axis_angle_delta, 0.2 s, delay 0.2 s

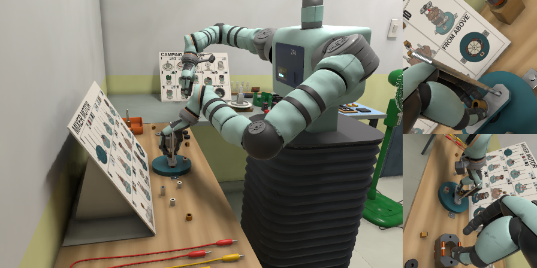R 399 -191 187, 0 0 -100, 47 88 0, 12, tips 13 22 105, 13 56 106, 6 37 62. L 488 30 53, -1 6 -100, -100 0 1, 9, tips 13 -29 104, 21 -50 105, 5 -50 105. Base. Camera 591 884 452, -21 -91 -36, -98 21 4

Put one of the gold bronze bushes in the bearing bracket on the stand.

right position: 0.0 0.0 0.0; gripper: 1.2; thumb: 0.0 0.0 0.0; index: 0.0 0.0 0.0; middle: 0.0 0.0 0.0
left position: -0.1 0.2 0.0; rotation: 0.05 1.00 0.05 0.1; gripper: 0.0; thumb: 0.1 -0.9 -0.3; index: -0.2 0.4 0.0; middle: 0.0 0.3 -0.1
base: 0.0 0.0 0.0
